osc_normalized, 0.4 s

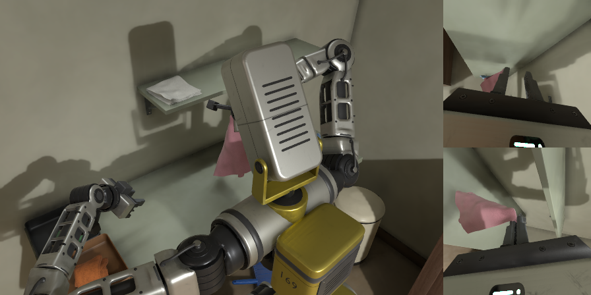R 380 -180 336, 65 -49 -58, 48 -33 81, 2. L 421 179 180, 32 -67 -67, 95 17 27, 32. Base. Camera -303 468 917, 61 -52 -60, -65 -76 0

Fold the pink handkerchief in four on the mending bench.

[0.010, 0.271, 0.270, -0.161, 0.255, 0.280, 1.00, -0.058, -0.042, 0.111, -0.306, 0.111, -0.081, 0.36, 0.000, 0.000, 0.000]
